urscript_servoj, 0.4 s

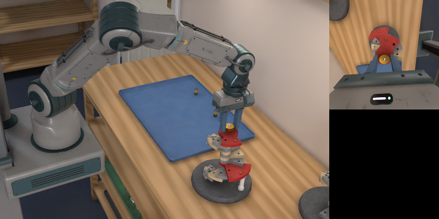R joints 66 39 51 94 -33 63 -91, 515 -276 232, 0 0 -100, -100 7 0, 35. Torso joints 555. Base. Camera -186 -1152 1024, 40 73 -56, 89 -46 3
servoj([1.1503, 0.6810, 0.8910, 1.6424, -0.5845, 1.1040, -1.5928])
rq_move(173)
set_torso([0.555])
set_base([0.000, 0.000, 0.0000])

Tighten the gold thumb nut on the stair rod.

servoj([1.2239, 0.7482, 1.0289, 1.6461, -0.6960, 1.1530, -2.1099])
